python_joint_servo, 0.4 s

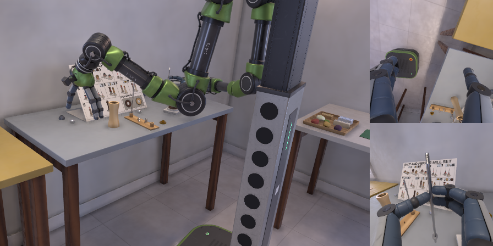R joints 28 -10 91 92 -82 -10, 550 -239 213, 97 24 2, 24 -97 0, 2, tips 0 -10 129, 12 9 130, -12 9 131. L joints 38 3 120 24 -89 148, 438 449 229, 0 0 -100, 100 0 0, 126, tips 0 75 145, 12 -74 147, -12 -74 147. Torso joints 732. Base. Camera -392 1192 605, 46 -82 -35, -85 -52 9
right.servo_j([0.485, -0.173, 1.588, 1.611, -1.435, -0.178])
right.gripper.move(0.002)
right.move_thumb(0.000, -0.010, 0.129)
right.move_index(0.012, 0.009, 0.130)
right.move_middle(-0.012, 0.009, 0.131)
left.servo_j([0.672, 0.050, 2.088, 0.411, -1.560, 2.588])
left.gripper.move(0.126)
left.move_thumb(0.000, 0.075, 0.145)
left.move_index(0.012, -0.074, 0.147)
left.move_middle(-0.012, -0.074, 0.147)
torso.move(0.732)
base.move(0.000, 0.000, 0.000)

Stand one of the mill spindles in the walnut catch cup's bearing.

right.servo_j([0.684, 0.003, 1.402, 1.574, -1.563, -0.191])
right.gripper.move(0.000)
right.move_thumb(0.000, -0.007, 0.128)
right.move_index(0.012, 0.006, 0.129)
right.move_middle(-0.012, 0.006, 0.129)
